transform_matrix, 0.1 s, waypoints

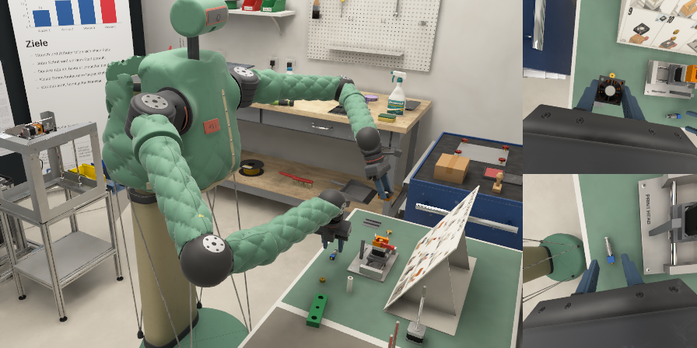R 588 25 53, -4 35 -94, 99 11 0, 40. L 668 304 151, 43 -4 -90, -9 -100 0, 41. Base. Camera 1040 -1224 900, -46 79 -41, 86 51 1
right matrix: -0.099 0.994 -0.040 0.588 0.932 0.107 0.347 0.025 0.349 -0.003 -0.937 0.053; gripper: 0.040
left matrix: 0.900 -0.090 0.426 0.668 -0.080 -0.996 -0.041 0.304 0.428 0.002 -0.904 0.151; gripper: 0.041
base: 0.000 0.000 0.000

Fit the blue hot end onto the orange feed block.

right matrix: -0.083 0.996 -0.038 0.588 0.934 0.091 0.346 0.026 0.348 -0.007 -0.937 0.055
left matrix: 0.900 -0.090 0.426 0.668 -0.080 -0.996 -0.041 0.304 0.428 0.003 -0.904 0.151; gripper: 0.035
